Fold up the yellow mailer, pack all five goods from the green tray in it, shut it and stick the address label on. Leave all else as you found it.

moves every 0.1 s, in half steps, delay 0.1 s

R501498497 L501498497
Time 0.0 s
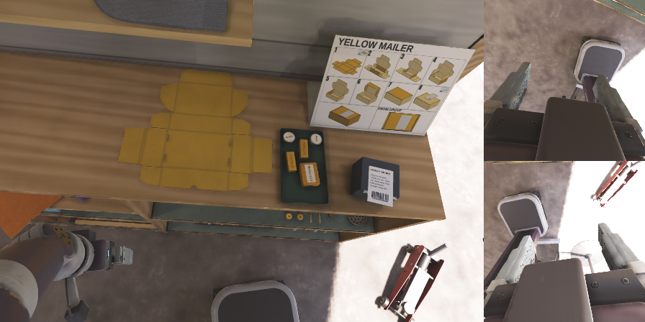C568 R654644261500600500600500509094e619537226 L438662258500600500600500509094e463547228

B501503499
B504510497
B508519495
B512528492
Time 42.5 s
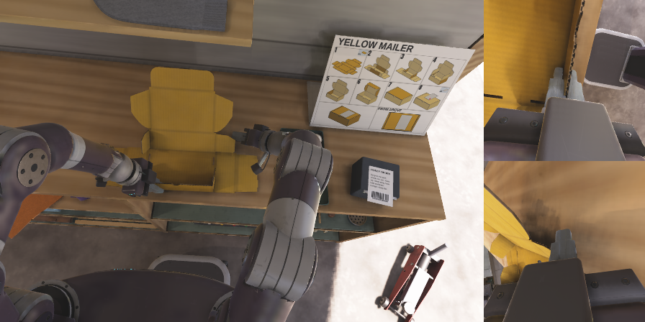C568 R509705353436562544573568510000e533612291 L454708310537593498495500400007e426590285

R459502432495498499500
R453504435491498494500
R442502451492500486500
R435502462490500480500
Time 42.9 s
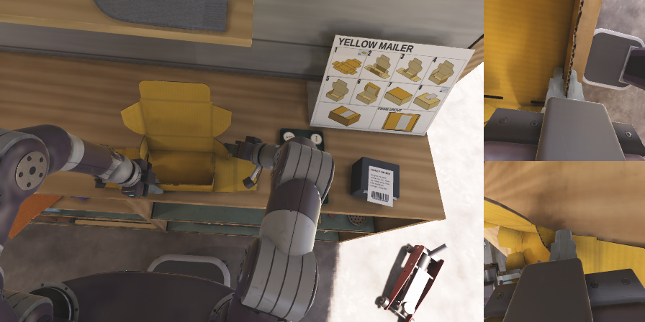C568 R503702341435563543573568510000e530604287 L454708309537593498495500400007e426590285

R432506480487500475500
R443506495488502472500
R458512504490502476500
R475516508492500484500
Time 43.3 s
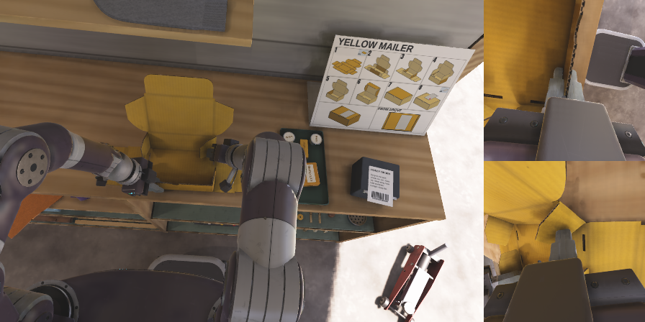C568 R489703337449577538584554504000e516597285 L454708310538593498493501400007e426591285

R488510507495500491500
R496498498497500495500
R503466477495500491500
R507438458492494486514
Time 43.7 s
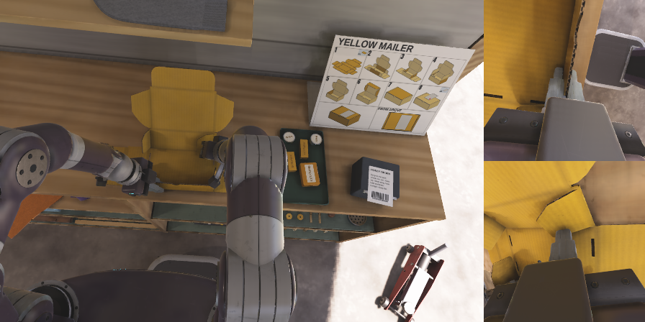C568 R486705339456583535588547501000e511596286 L454708310538593498493501400007e426590285

R511432456499470482511
R512442462505446481521
R516456472507434481500
R521468480510430482513
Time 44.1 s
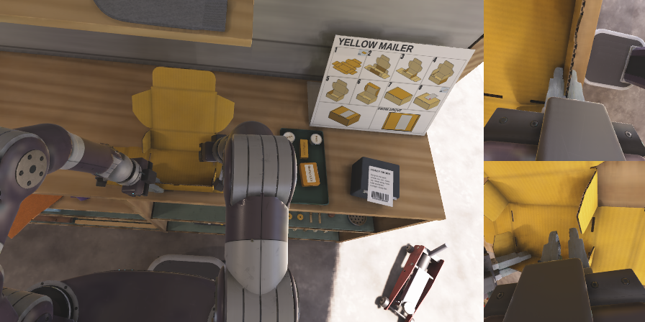C568 R488692330460588525591535520024e510582279 L454708310538593498493501400007e426591285

R522474487509428480500
R521476492508428479513
R520482495506430475500
R520486498506434475500
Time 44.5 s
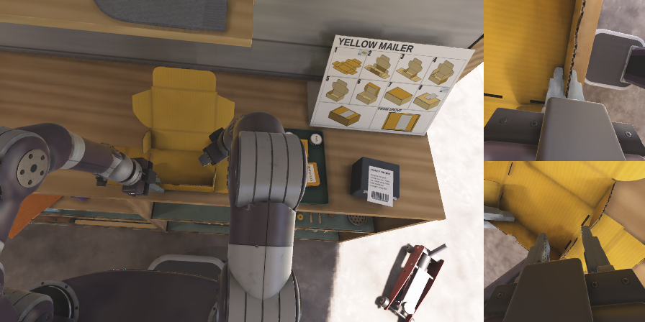C568 R493686327464593511572520566049e511578278 L454708310538593498493501400007e426591285

R513492499504460484500
hold
hold
R499500498500500500500
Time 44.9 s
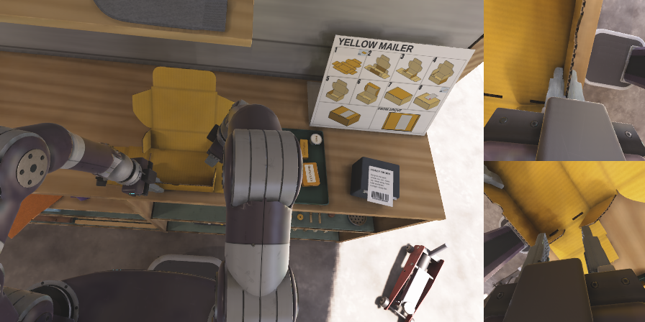C568 R495684327473596504550510586050e510577278 L454708310538593498493501400007e426591285

R499502503501494497515
R502510527504468488500
R504520553506444480520
R505528558507442477500
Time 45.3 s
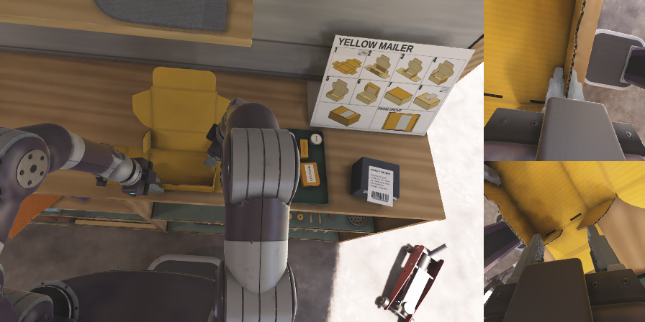C568 R496686330477597503541507591064e509579281 L455708310538593498493501400007e426591285

R502532546507450481500
R501532521505470490500
R501530497
R501516474
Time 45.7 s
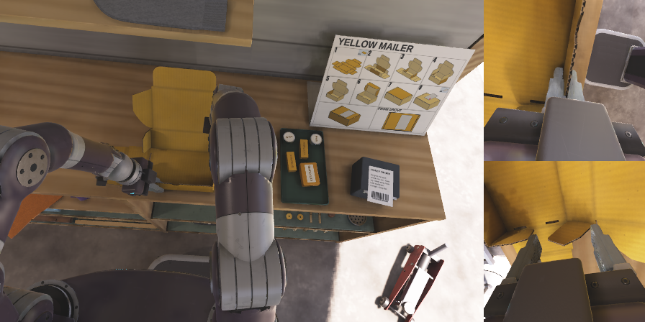C568 R496693340489599500507501600074e505588288 L454708310538593498493501400007e426590285

R498498459
R499494452
R499500452
R500506453
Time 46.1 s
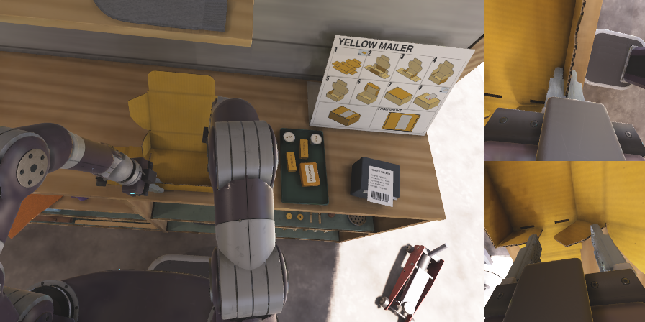C568 R496694333489599502507499600075e505585285 L454708310538593498493501400007e426591285

R499512456497500499494
R499516468495500499500
R499518479493500500500
hold
